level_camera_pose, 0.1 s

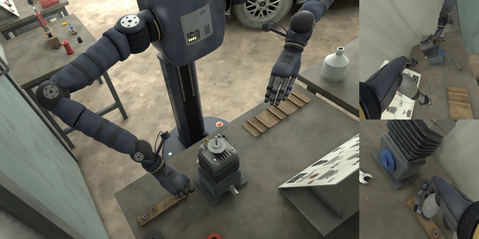R -128 860 440, 5 100 -3, 84 -5 -54, 2, tips 18 34 106, 18 58 108, 7 45 66, -10 41 59, -21 41 53. L 215 647 667, -14 98 -13, 50 18 85, 96, tips 15 14 122, 21 -109 123, 4 -109 124, -13 -109 121, -28 -107 100. Base. Camera 894, -12 74 66, 99 16 0
R468715360505600497584495446002t500500500i500500500m500500500r500500500l500500500 L554662417486598487550518585096t500500500i500500500m500500500r500500500l500500500 B500500500

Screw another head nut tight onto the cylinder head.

R469712360505600497585495447000t501502499i501496498 Ll500500499
